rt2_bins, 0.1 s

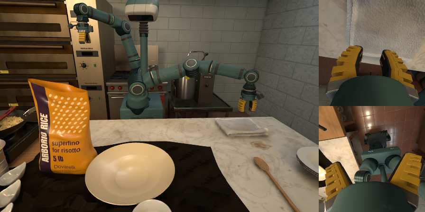R 390 48 448, 0 0 -100, 0 -100 0, 87. L -585 390 107, -4 1 -100, 100 1 -3, 37. Camera 5 1302 490, -8 -93 -36, -100 8 2

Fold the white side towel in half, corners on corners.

0 128 128 128 128 128 128 1 127 128 128 129 128 132 166
